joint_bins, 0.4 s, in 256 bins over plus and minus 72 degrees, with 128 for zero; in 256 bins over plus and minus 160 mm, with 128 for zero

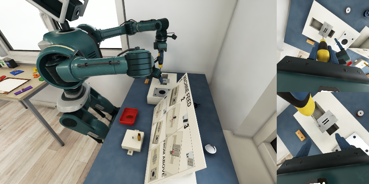R joints 98 21 -114 104 -114 46 -126, 482 21 100, 37 34 -86, 67 -74 0, 80. L joints 93 18 -82 77 91 -99 56, 520 63 221, 1 0 -100, -6 -100 0, 29. Torso joints 364. Base. Camera 316 -705 577, 4 79 -62, 99 -10 -7

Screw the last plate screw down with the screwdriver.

130 128 129 129 130 129 127 186 129 128 129 128 129 127 38 0 122 128 128 128
